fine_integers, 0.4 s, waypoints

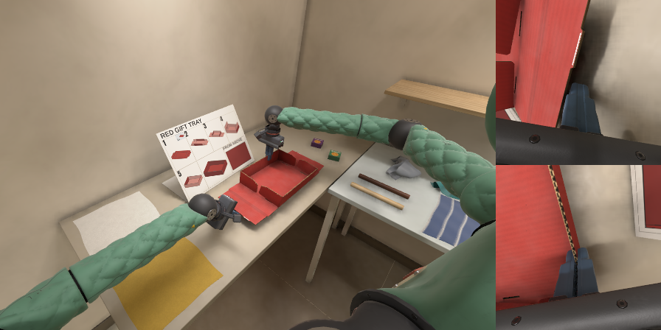R 899 -160 71, -3 7 -100, 91 42 0, 2. L 664 106 20, 29 -64 -71, -29 64 -71, 0. Base. Camera 79 349 701, 73 -36 -58, -42 -91 3
89904,-16026,7068,-16620,-25927,-679,173,66373,10575,1955,-5802,27000,-11190,0,0,0,0

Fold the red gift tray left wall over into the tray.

89911,-16227,7015,-16607,-25894,-740,0,66342,10323,1888,-5805,27001,-11163,45,6,-4,1
